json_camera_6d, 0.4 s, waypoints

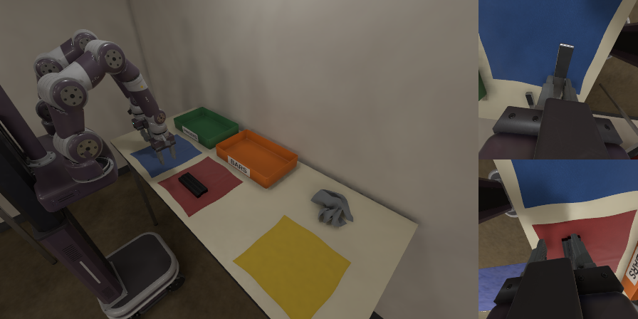R -334 -3 1060, 3 78 62, 72 -45 53, 50. L -488 -117 1217, 3 78 62, -72 45 -53, 21. Base. Camera 760, -3 -78 -62
{"right": {"position": [-0.334, -0.003, 1.060], "rotation": [-0.694, -0.431, 0.576, 0.719, -0.448, 0.531], "gripper": 0.050}, "left": {"position": [-0.488, -0.117, 1.217], "rotation": [0.695, 0.430, -0.576, -0.718, 0.448, -0.533], "gripper": 0.021}, "base": [0.000, 0.000, 0.000]}

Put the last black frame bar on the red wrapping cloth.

{"right": {"position": [-0.334, -0.004, 1.061], "rotation": [-0.694, -0.433, 0.575, 0.719, -0.447, 0.531], "gripper": 0.050}, "left": {"position": [-0.488, -0.117, 1.218], "rotation": [0.695, 0.432, -0.575, -0.718, 0.447, -0.533], "gripper": 0.012}, "base": [0.000, 0.066, 0.003]}
